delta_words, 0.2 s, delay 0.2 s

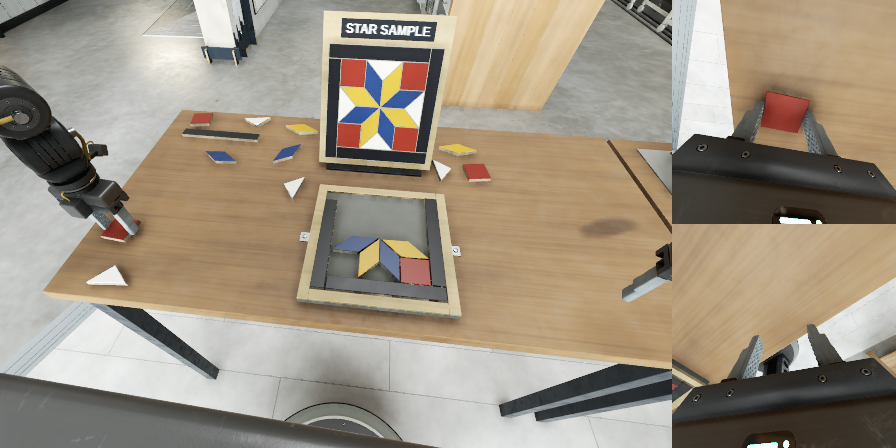R 492 439 188, -1 100 0, 86 0 -52, 62. L -461 508 394, 0 100 0, 98 0 -21, 55. Base. Head 8 52. Camera 525, 0 79 62, 100 0 0

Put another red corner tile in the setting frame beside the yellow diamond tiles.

R right 0 L up 7 close 4
